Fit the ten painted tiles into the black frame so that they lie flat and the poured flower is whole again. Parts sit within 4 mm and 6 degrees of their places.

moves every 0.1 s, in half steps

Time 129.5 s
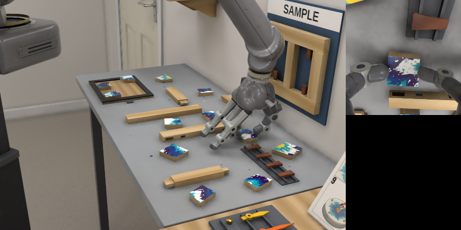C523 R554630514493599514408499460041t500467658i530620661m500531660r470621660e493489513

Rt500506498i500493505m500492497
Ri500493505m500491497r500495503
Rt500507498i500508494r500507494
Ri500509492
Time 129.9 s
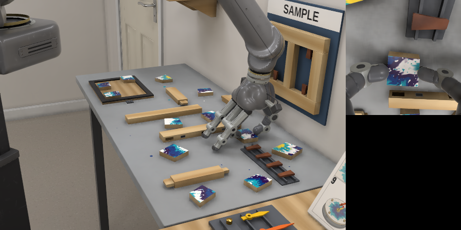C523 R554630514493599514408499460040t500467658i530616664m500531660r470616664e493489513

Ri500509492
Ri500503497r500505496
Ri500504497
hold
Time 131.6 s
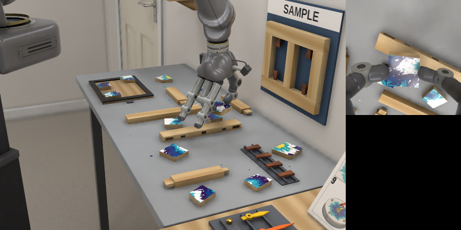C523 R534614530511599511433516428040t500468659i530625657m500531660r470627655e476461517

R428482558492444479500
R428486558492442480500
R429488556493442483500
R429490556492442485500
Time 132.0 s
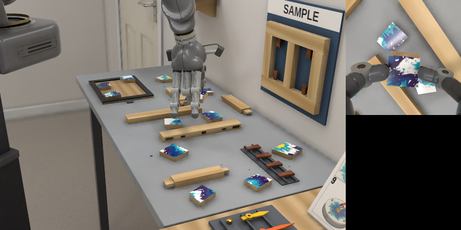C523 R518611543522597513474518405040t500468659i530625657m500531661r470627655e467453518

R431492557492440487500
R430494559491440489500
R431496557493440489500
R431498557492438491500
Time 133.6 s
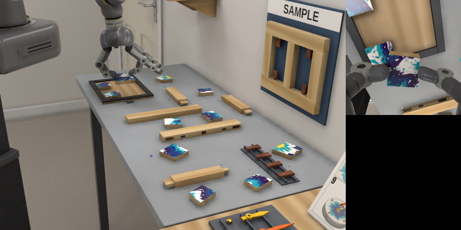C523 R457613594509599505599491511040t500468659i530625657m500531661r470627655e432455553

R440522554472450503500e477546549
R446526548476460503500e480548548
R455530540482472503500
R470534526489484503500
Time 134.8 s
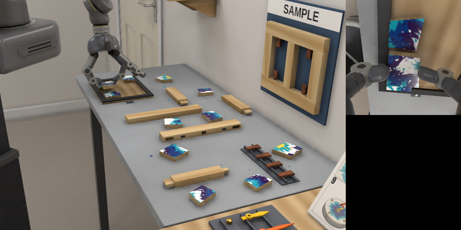C523 R443623607507599488589499545040t500468659i530625657m500531661r470627655e427470566

R499504497513500504500
R499504496515500507500
R501502498
R500506500
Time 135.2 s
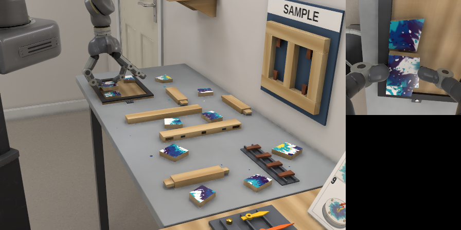C523 R443624606504600495589499545040t500468659i530625657m500531661r470627655e431468564

R498510499
R501512498
R503512499
R502512501
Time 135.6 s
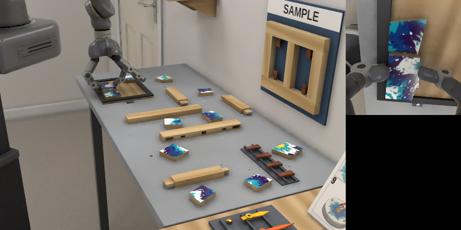C523 R443627606504600495590499545040t500468659i530625657m500531661r470627655e431470565

R499512502
R498510499
R497504497
hold
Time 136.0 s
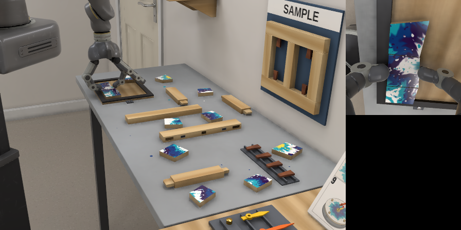C523 R442629606504600495590499545040t500468659i530625657m500531661r470627655e431471566

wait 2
Rt500503499i500501499m500495499
Rt500500499i500499500m500499500r500501500
Rt500498500i500500501m500502500
Rt500497500m500503500
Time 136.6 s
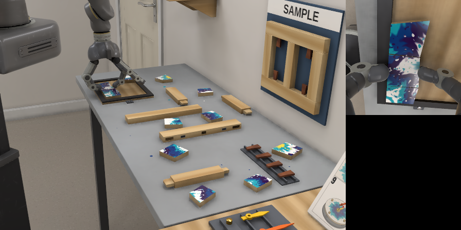C523 R442628606504600495590499545041t500467658i530624657m500531661r470624657e431471566

Rt500496500i500501500m500504500r500503497
Rr500503497
hold
hold
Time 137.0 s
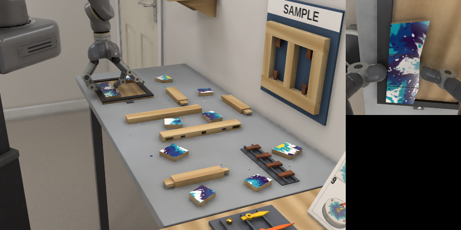C523 R442628606504600495590499545048t500464658i530625657m500535661r470623659e431471566

Rm500500499
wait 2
R503486497m500500501r500503498
R508474490501502498500
R519468475507502498500
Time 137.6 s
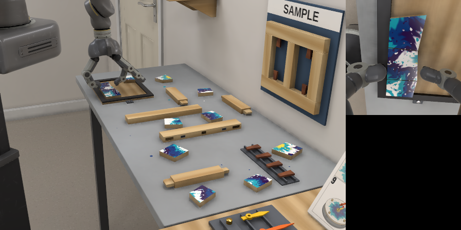C523 R443625604505600496590498544048t500463658i530625657m500535661r470624658e430468564

R530466459513502498500
R543468445521504494500
R554474433526508492500
R559478425527510490500
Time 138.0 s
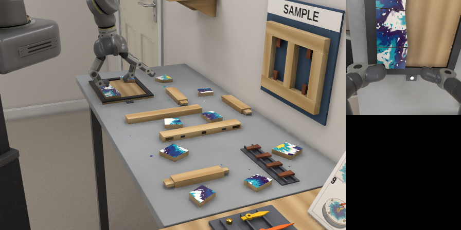C523 R452619594509599510591488540048t500463658i530625657m500535661r470625657e433458555

R565482418525510489500
R570486416518510491500
R572490414511512493500
R573494413504514493500
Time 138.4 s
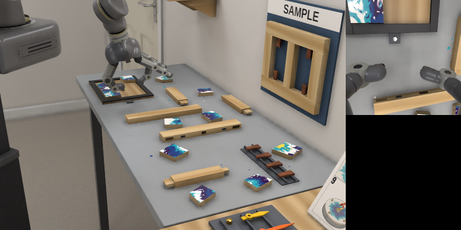C523 R470615573518596523593476528048t500463658i530625657m500535661r470625657e439453547

R572496414497514495500e537496472
R572498414490514499500e543498466
R574502417485514501500e549500459
R575506419484514505500e558504452
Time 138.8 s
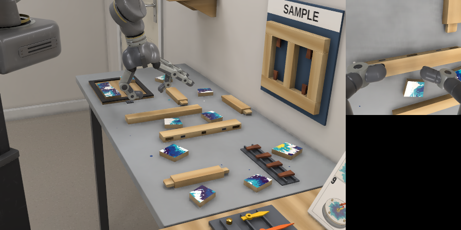C523 R485615556521597516595476521048t500463658i530625657m500535661r470625657e450452539

R570508422483512507500
R560510433485510508500
R547514446489508507500
R533518463492506504500
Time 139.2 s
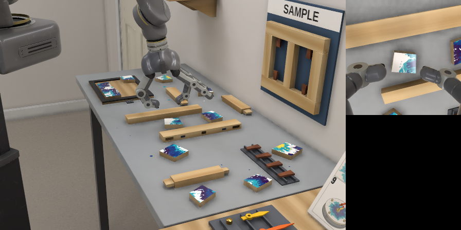C523 R498618541516599504597484516048t500463658i530625657m500535661r470625657e463454527

R521518480
R509510492
R503502497500500500500
hold
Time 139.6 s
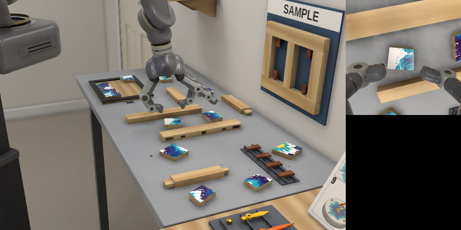C523 R501620538515599502598485514048t500463658i530625657m500535661r470625657e466457526

hold
R501512503
R503524503
R504528501
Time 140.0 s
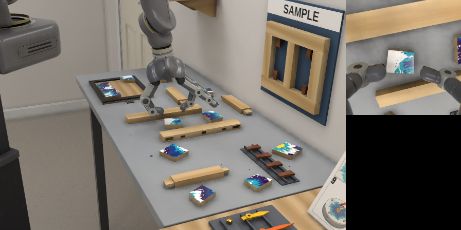C523 R502624538515599502598485515048t500463658i530625657m500535661r470625657e468459528

R504526501
R502524501
R500524500
R500524500
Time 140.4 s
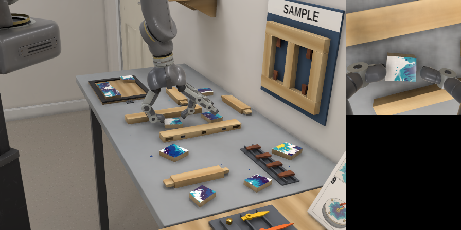C523 R502629538515599502598485515048t500463658i530625657m500535661r470625657e470464531

R500518500
R498510499
hold
hold
Rt500503499m500496499
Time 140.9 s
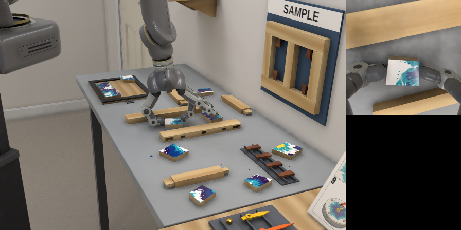C523 R502631538515599502598485514048t500463658i530625657m500535661r470625657e471466533

Rt500504499
Rm500496499
Rt500503500m500495500
Rt500503500m500496499r500499501
Rt500504499i500498502m500495498r500496504
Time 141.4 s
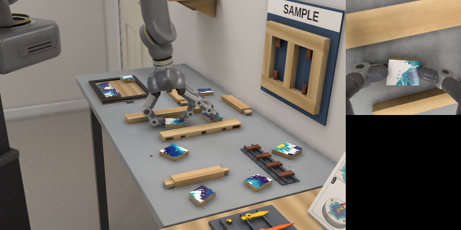C523 R502631538515599502598485514042t500466658i530625657m500531661r470625657e470466533

Rt500505499i500496503m500495498r500494505
Ri500496504m500494498r500494505
Rt500506498i500496503m500493497
Ri500494505m500492497r500494504
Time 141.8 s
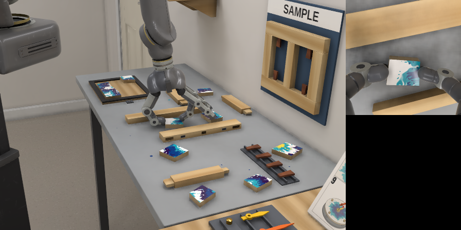C523 R502631538515599502598485514041t500467658i530620661m500531660r470618662e470466533

Rt500506498i500494505m500491497r500494505
Ri500508493r500508493
Rt500507498i500506495r500509492
Rr500507494
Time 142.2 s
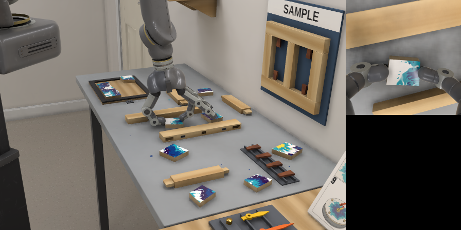C523 R502631538515599502598485515041t500467658i530623659m500531660r470622659e470466533

Ri500504496r500505495
Rr500502498
Rr500502498
Rr500501500
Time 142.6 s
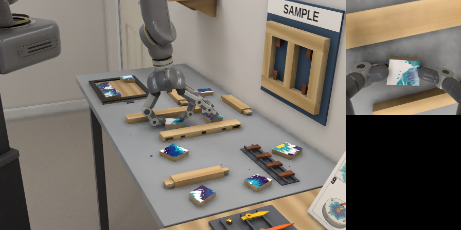C523 R502631538515599502598485515041t500467658i530626656m500531660r470625656e470466533

hold
hold
hold
R499488502
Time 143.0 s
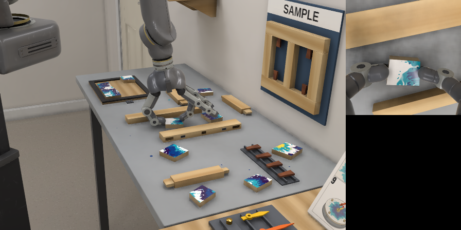C523 R502631538515599502598485515041t500467658i530626655m500532661r470626656e470466533

R496472505
R486460516500502500500
R475452532502506501500
R462450553507514498500
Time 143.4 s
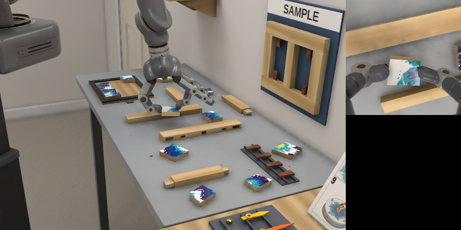C523 R499623542515599503598485512041t500468658i530626655m500532661r470625656e465459531

R448454567512520496500
R441462577516524497500
R438470581520528498500
R438478581523530501500
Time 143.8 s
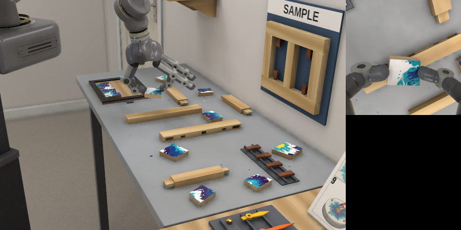C523 R484613561519597513598482488041t500468658i530626655m500532661r470625656e450451537

R437482582523532506500
R436488584522532509500
R438490585522532511500
R438494585517532512500
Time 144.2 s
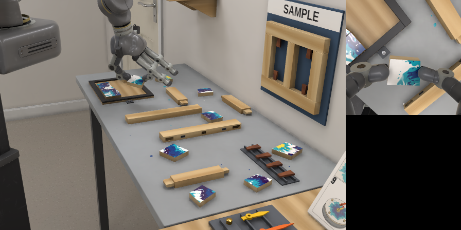C523 R472611578518596523593491464041t500468658i530626655m500532661r470625656e443450541

R436496586514534515500
R436500586508534515500
R438502585501532515500
R441506584496532513500
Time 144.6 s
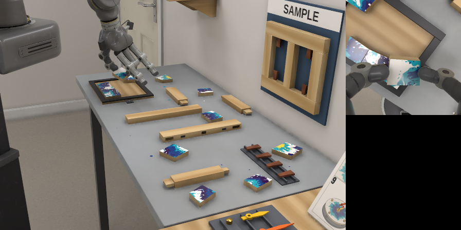C523 R456611599513596523578505438041t500468658i530626655m500532661r470625656e432452549

R445508577492530512500e423526555
R445510577485530512500e420536556
R450514576478530510500e414552562
R448518575473528506500e414568562
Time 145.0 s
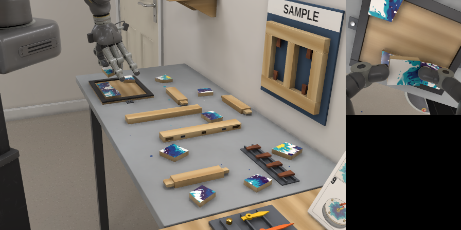C523 R444614616508599507561501420041t500468658i530626655m500532661r470625656e414460562

R452524570472526501500e427580560
R458528558475522500500
R468532546479514499500
R479534531487508500500
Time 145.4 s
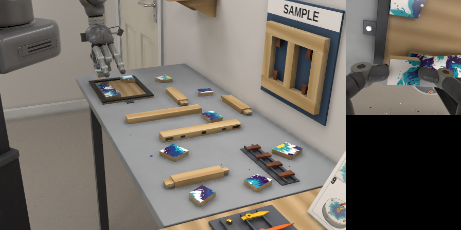C523 R435620628508599488548485414041t500468658i530626655m500532661r470625656e401478574

R486532516
R496520505500500500500
hold
R500500500
hold
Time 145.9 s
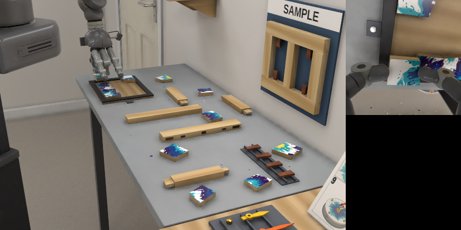C523 R434624629508599487547484413041t500468658i530626655m500532661r470625656e400484577

R500500500
R500504500
R500508500499500497500
R501510498499500496500
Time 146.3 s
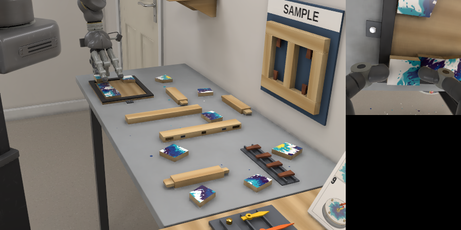C523 R434625629509599486547484413041t500468658i530626655m500532661r470625656e400485577

R500510500
R501510498
R501508498
R501506498
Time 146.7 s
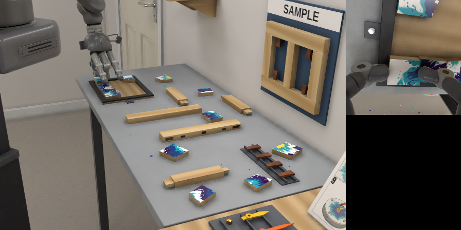C523 R434627629510599486547483413041t500468658i530626655m500532661r470625656e399486577

R501504498
R503502499
R503502499
R500502500
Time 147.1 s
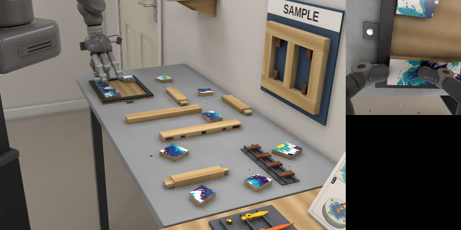C523 R434628629510599486547483413041t500468658i530626655m500532661r470625656e399487578

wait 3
Rt500504499m500494498r500501499
Rt500501500m500498500r500500499
Rt500499500m500501500r500499500
Rt500497500m500503500r500500501
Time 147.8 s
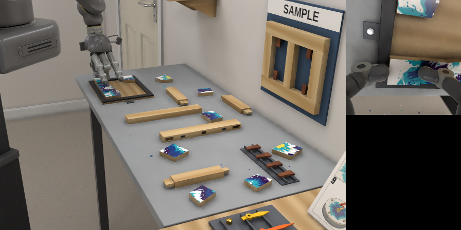C523 R434628629510599487547483413041t500468659i530626655m500532661r470625656e399487578

Rt500496500m500504501r500501500
Rt500496500m500503500
Ri500499501m500501499
Rr500499501
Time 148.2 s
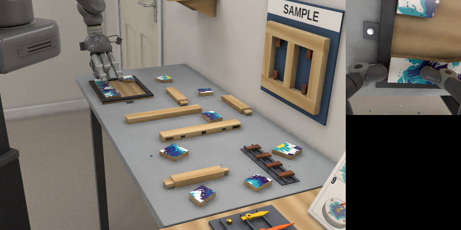C523 R434628629510599487547483413049t500463658i530625656m500535660r470625656e399487578

hold
hold
R503486497
R509472492
R521460480504498501500
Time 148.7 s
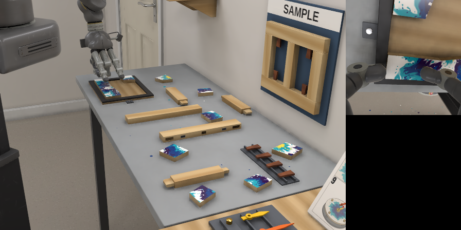C523 R435624628510599487548484413049t500463659i530625656m500535660r470625657e399484577

R537456466508492501500
R552458452516482501500
R562462440523474501500
R569468432526468498500
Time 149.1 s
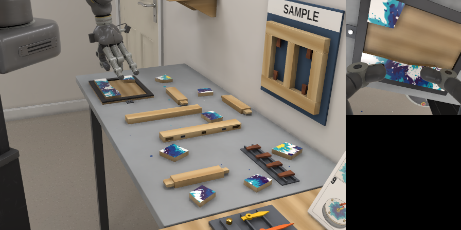C523 R448615617510599503561496421049t500463659i530625656m500535660r470625657e409468568

R571476431525466494500
R568482434520466492500
R567486438516466490500
R569488437510464489500
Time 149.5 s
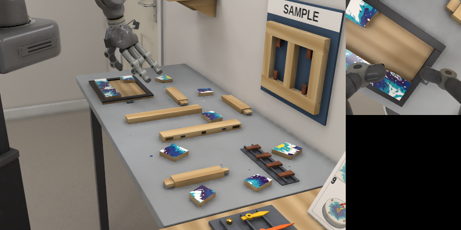C523 R463611603514597521580501441049t500463659i530625656m500535660r470625657e429455554

R576490430505462485500
R581492426501460484500
R582496424496458482500
R583498426489458484500
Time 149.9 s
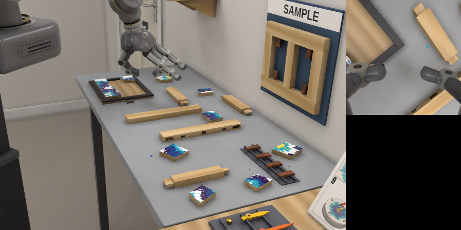C523 R479610588519595526594491466049t500463659i530625656m500535660r470625657e445452542

R583500426484460484500
R585502427482460486500
R585506429478458489500
R583510428477460494500
